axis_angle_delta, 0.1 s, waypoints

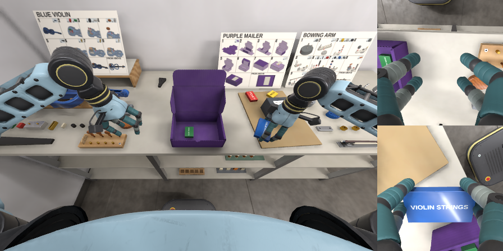R 399 -325 115, 0 -1 -100, -87 49 -1, 58, tips 18 -41 133, 19 33 134, -19 54 132, -19 -56 132. L 369 209 176, 0 -14 -99, 0 99 -14, 50, tips 19 33 131, 19 -33 131, -19 -33 131, -19 33 131. Base. Head 0 55. Camera 125 -1 540, 57 0 -82, 0 -100 0

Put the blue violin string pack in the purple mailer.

right position: -0.6 8.1 0.1; rotation: 0.02 0.02 1.00 25.0; gripper: 6.2; thumb: 0.0 -0.4 0.0; index: 0.0 0.6 0.1; middle: 0.0 -1.6 0.2; ring: 0.0 1.7 0.2
left position: 0.0 0.0 0.0; rotation: 0.67 -0.74 0.02 0.1; gripper: 5.1; index: 0.0 -0.1 0.1; middle: 0.0 0.1 0.0; ring: 0.0 0.0 0.0
base: 0.0 0.0 0.0
head: 0.4 -0.3
